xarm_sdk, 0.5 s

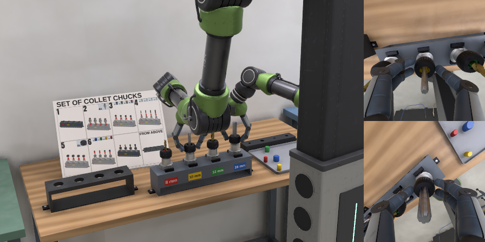R 469 -98 970, -1 -1 -100, -69 -72 1, 41, tips 0 -30 145, 12 28 146, -12 29 147. L 497 79 970, 0 1 -100, -36 -93 -1, 41, tips 0 31 145, 12 -27 146, -12 -28 146. Base. Camera -956 954 1690, 81 -47 -35, -51 -86 -3
right.set_servo_cartesian([469.3, -98.3, 970.5, 179.5, 0.0, -43.7])
right.set_gripper_position(277)
right.move_thumb(0.0, -29.8, 145.0)
right.move_index(11.5, 27.9, 146.5)
right.move_middle(-11.5, 28.8, 146.7)
left.set_servo_cartesian([496.7, 78.7, 970.0, -179.6, 0.4, -21.0])
left.set_gripper_position(279)
left.move_thumb(0.0, 30.7, 144.9)
left.move_index(11.5, -27.3, 146.4)
left.move_middle(-11.5, -28.3, 146.2)
base.move(0.0, 0.0, 0.0)

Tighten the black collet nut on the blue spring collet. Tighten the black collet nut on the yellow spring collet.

right.set_servo_cartesian([469.8, -98.1, 970.5, 179.8, 0.3, 19.5])
right.set_gripper_position(300)
right.move_thumb(0.0, -31.3, 145.0)
right.move_index(11.5, 29.9, 146.4)
right.move_middle(-11.5, 30.4, 146.7)
left.set_servo_cartesian([496.9, 77.7, 970.3, -179.6, 0.4, 41.8])
left.set_gripper_position(296)
left.move_thumb(0.0, 31.0, 144.9)
left.move_index(11.5, -30.1, 146.4)
left.move_middle(-11.5, -29.9, 146.2)
base.move(0.0, -0.1, 0.0)
